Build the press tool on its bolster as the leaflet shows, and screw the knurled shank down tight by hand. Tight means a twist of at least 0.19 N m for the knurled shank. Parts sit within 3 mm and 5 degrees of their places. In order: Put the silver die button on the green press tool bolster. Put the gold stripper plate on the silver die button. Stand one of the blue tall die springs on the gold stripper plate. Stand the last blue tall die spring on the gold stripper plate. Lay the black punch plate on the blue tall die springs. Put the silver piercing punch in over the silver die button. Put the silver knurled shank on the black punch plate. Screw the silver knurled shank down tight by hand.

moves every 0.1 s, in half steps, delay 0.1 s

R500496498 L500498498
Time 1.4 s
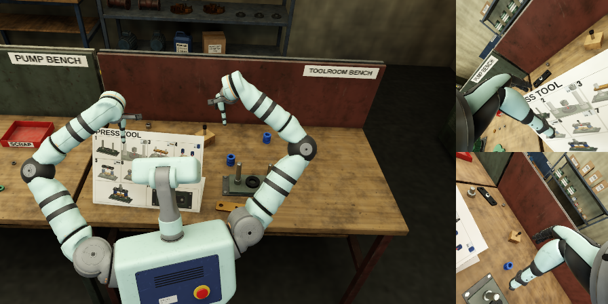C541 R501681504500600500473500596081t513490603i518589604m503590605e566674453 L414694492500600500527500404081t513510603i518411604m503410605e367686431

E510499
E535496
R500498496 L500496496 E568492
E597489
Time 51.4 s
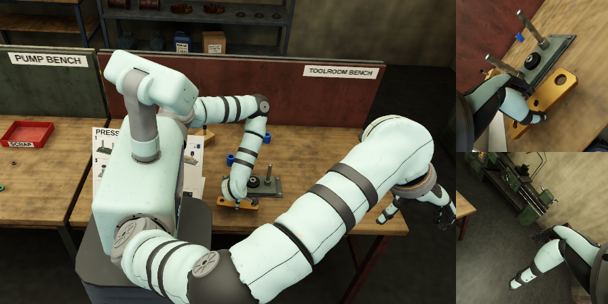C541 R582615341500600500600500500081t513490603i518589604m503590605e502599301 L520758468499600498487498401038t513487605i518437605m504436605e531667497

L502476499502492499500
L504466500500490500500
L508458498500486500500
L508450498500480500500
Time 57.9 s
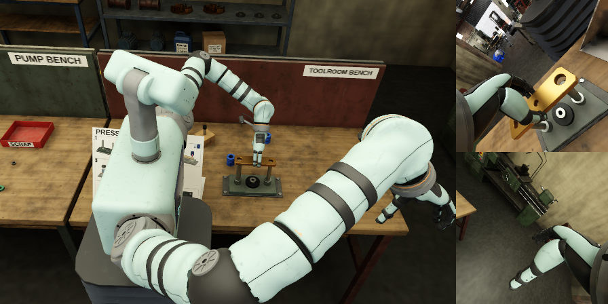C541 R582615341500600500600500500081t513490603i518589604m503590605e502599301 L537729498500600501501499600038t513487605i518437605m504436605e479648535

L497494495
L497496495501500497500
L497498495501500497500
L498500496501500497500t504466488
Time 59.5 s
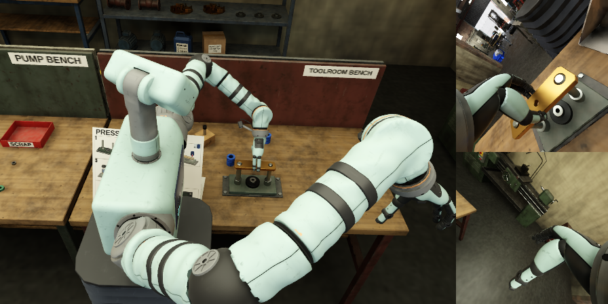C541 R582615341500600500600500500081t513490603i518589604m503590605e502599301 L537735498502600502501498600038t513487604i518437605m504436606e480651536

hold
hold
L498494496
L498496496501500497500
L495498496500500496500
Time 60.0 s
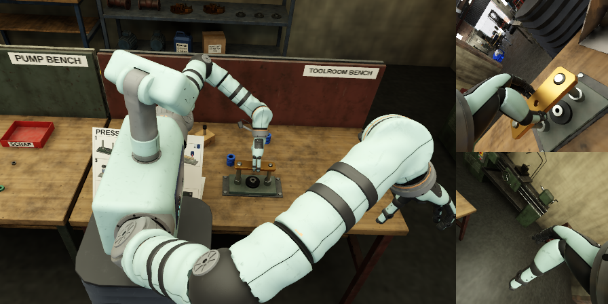C541 R582615341500600500600500500081t513490603i518589604m503590605e502599301 L537735498502600502501498600038t513487604i518437605m504436606e480651536

L495502496500498496500
L495504496
L497506495501500497500
L495508496
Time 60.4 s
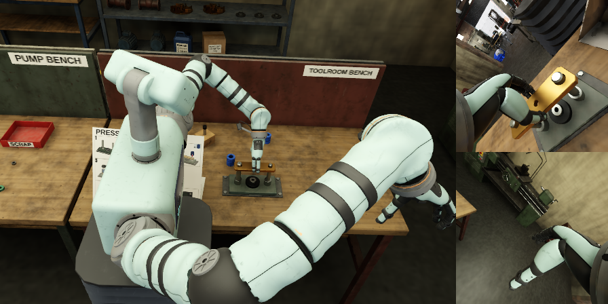C541 R582615341500600500600500500081t513490603i518589604m503590605e502599301 L537737498505600502500498600038t513487604i518437605m504436606e480651536

L496508497
L496508497
L496508497
L496508497
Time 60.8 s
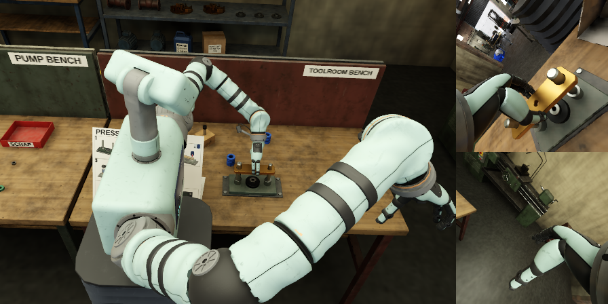C541 R582615341500600500600500500081t513490603i518589604m503590605e502599301 L537741498506600502500498600038t513487604i518437605m504436606e480654536

L496508497
L496506497
L496502497
L496500497
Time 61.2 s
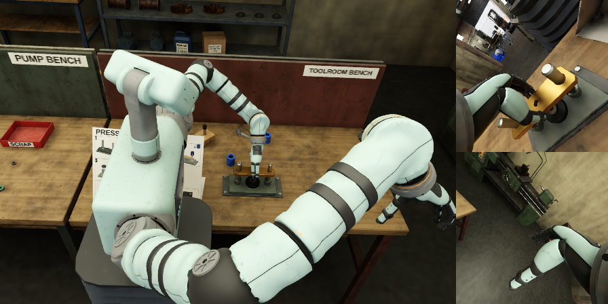C541 R582615341500600500600500500081t513490603i518589604m503590605e502599301 L537744498506600502500498600038t513487604i518437605m504436606e481656535

L496498497
hold
hold
L498494496
L498496496
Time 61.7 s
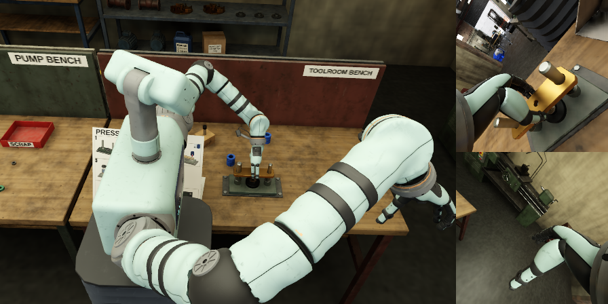C541 R582615341500600500600500500081t513490603i518589604m503590605e502599301 L537745498506600502500498600038t513487604i518437605m504436606e481657535

L498498496
L498502496
L495504496
L495504496
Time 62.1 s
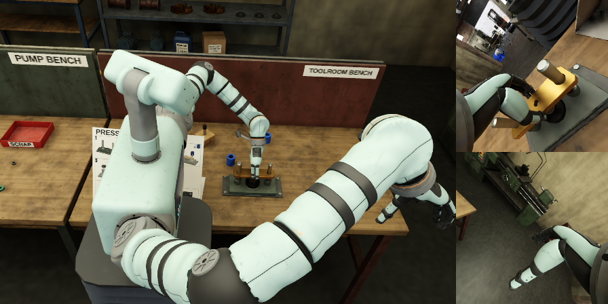C541 R582615341500600500600500500081t513490603i518589604m503590605e502599301 L537747498506600502500498600038t513487604i518437605m504436606e482658535

L495506496
L495506496
L496506497
L496506497
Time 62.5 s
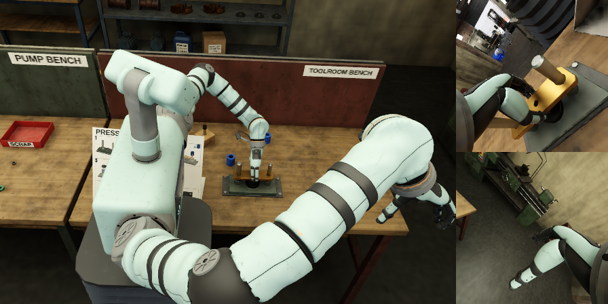C541 R582615341500600500600500500081t513490603i518589604m503590605e502599301 L537749498506600502500498600038t513487604i518437605m504436606e482660535

L496504497
L496502497
L498502496
hold
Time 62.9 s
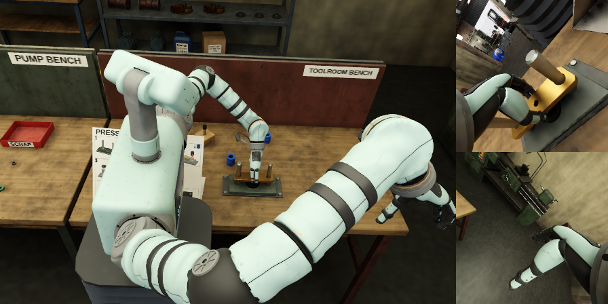C541 R582615341500600500600500500081t513490603i518589604m503590605e502599301 L537752498506600502500498600038t513487604i518437605m504436606e483662535

L496494497
hold
hold
L498496496t504473493i499517496m500510497
Lt501491499i500506499m500503499
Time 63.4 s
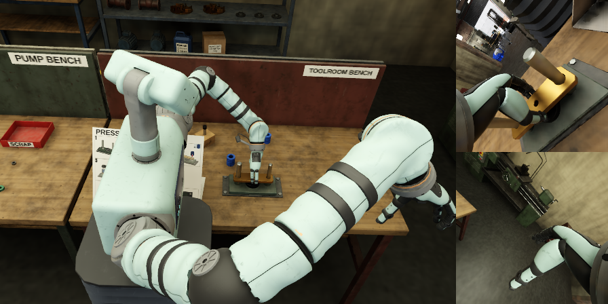C541 R582615341500600500600500500081t513490603i518589604m503590605e502599301 L537753498506600502500498600038t513487604i518437605m504436606e483662535

Lt500501500i500499500m500499500
Lt500501500
L497494499t500501500i500498500m500498500
Lt500501500i500498500m500497500
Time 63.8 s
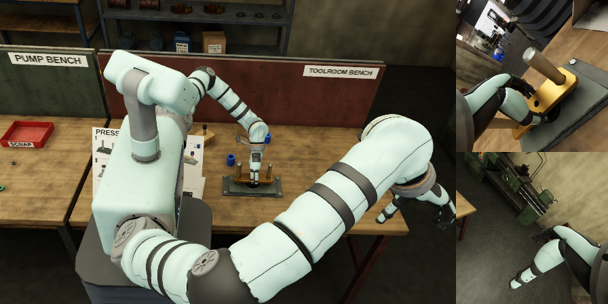C541 R582615341500600500600500500081t513490603i518589604m503590605e502599301 L537753497506600502500498600042t513490605i518435605m504435606e483662535

Lt500505499i500494500m500494500
Lt500508499i500491500m500491500
Lt500505500i500494500m500494500
Lt500502500
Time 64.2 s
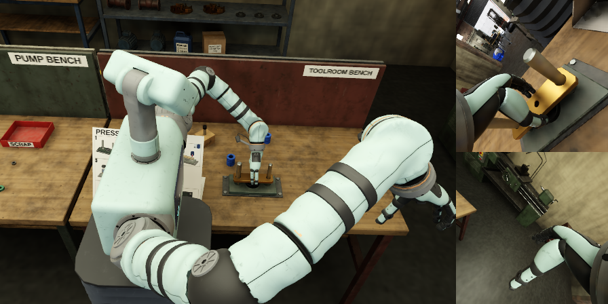C541 R582615341500600500600500500081t513490603i518589604m503590605e502599301 L537753497506600502500498600052t513494604i518429605m504429606e483662535

Lt500499501
Lt500499500
Lt500499500
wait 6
L498492501
L498484501499500503500
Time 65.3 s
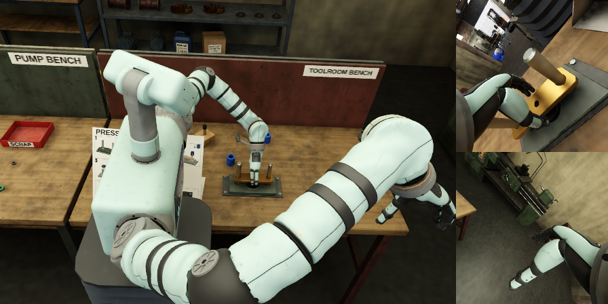C541 R582615341500600500600500500081t513490603i518589604m503590605e502599301 L537753498506600502500498600056t513495604i518427605m504426606e483662535

L498476501497500504500
L498472505497502504500
L499476519498502505500
L498480530498502505500
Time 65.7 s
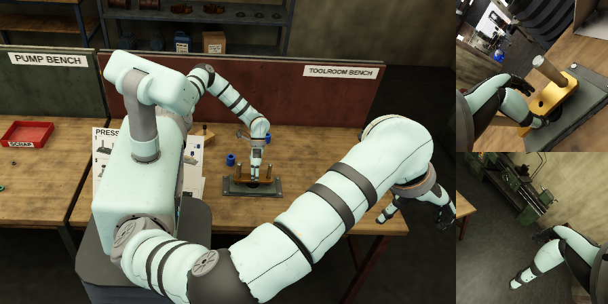C541 R582615341500600500600500500081t513490603i518589604m503590605e502599301 L537748499503600501501499600056t513495604i518427605m504426606e483660535

L498486535499504503500
L498492539499504503500
L497496540501504502500
L496498539500506500500
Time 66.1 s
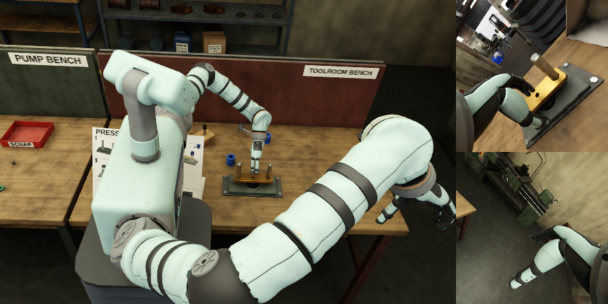C541 R582615341500600500600500500081t513490603i518589604m503590605e502599301 L537746508500600500504500600056t513495604i518427605m504426606e483659535

L493498538500508500500
L491498539500510500500
L486498537500518500500
L477498533503524501500
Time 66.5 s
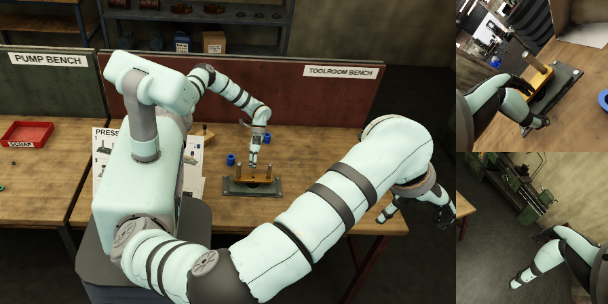C541 R582615341500600500600500500081t513490603i518589604m503590605e502599301 L536746517500600499511501599056t513495604i518427605m504426606e483660535

L472498529503528501500
L469500526500530500500
L469500523500532500500
L470500521503532501500
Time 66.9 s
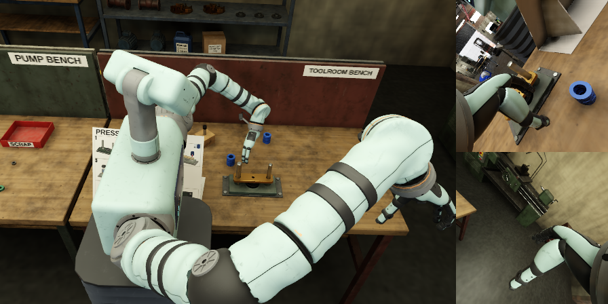C541 R582615341500600500600500500081t513490603i518589604m503590605e502599301 L530747524500600499533501594056t513495604i518427605m504426606e484660535

L473502517503530501500
L472502515500530500500
L471502513500532500500
L471502513501532502500
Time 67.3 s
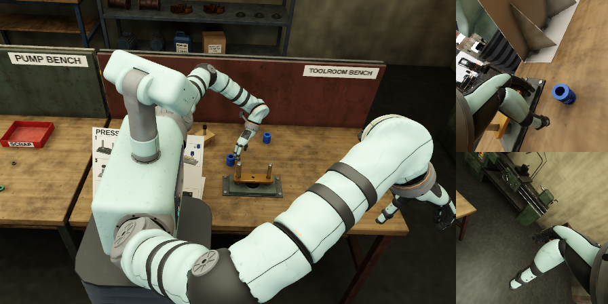C541 R582615341500600500600500500081t513490603i518589604m503590605e502599301 L524748528500600499555500584056t513495604i518427605m504426606e484659535

L470502512501532502500
L471500509500532500500
L470504507502530499500
L470510507502528499500
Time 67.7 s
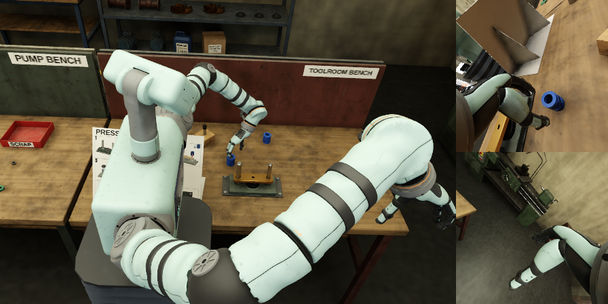C541 R582615341500600500600500500081t513490603i518589604m503590605e502599301 L518749531500600500574500568056t513495604i518427605m504426606e484658535

L479520507500522500500
L488530502501514502500
L496530500
L500524500
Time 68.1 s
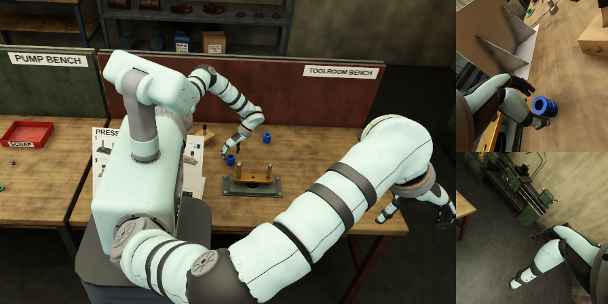C541 R582615341500600500600500500081t513490603i518589604m503590605e502599301 L514755533500600500583500557056t513495604i518427605m504426606e484661535

L499518498
L496512497
L496504497
hold
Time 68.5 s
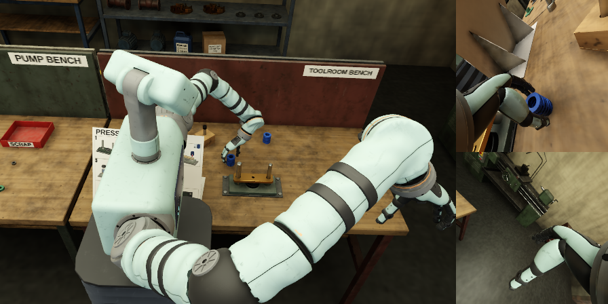C541 R582615341500600500600500500081t513490603i518589604m503590605e502599301 L514759533499600500582501557056t513495604i518427605m504426606e486664534

hold
hold
Lt500494500i499505500m500505500
hold
Li500505500m500505500
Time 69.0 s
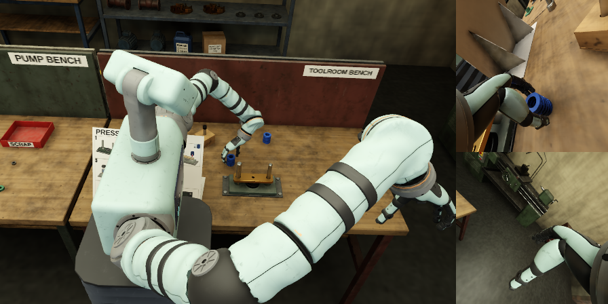C541 R582615341500600500600500500081t513490603i518589604m503590605e502599301 L514760533500600500582500557051t513493604i518429605m504428606e486664534

Lt500495500i500505500m500505500
Li500505500m500506499
Lt500496500i500505500m500506499
Lt500496500i500505500m500505500
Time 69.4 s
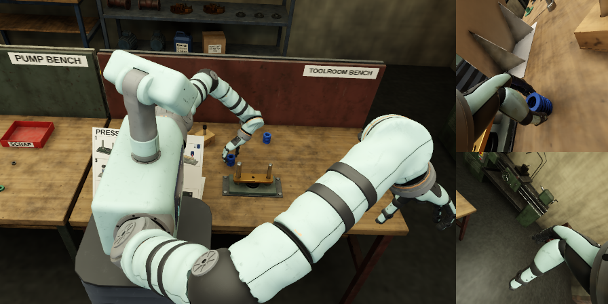C541 R582615341500600500600500500081t513490603i518589604m503590605e502599301 L514759533500600500582500557039t513487604i518435605m504435605e486664534

Lt500496500i500505500m500505500
Lt500496500i500502500m500505500
Li500502500m500501500
Lt500490498i500506499m500501499
Lt501484497i500510498m500504499
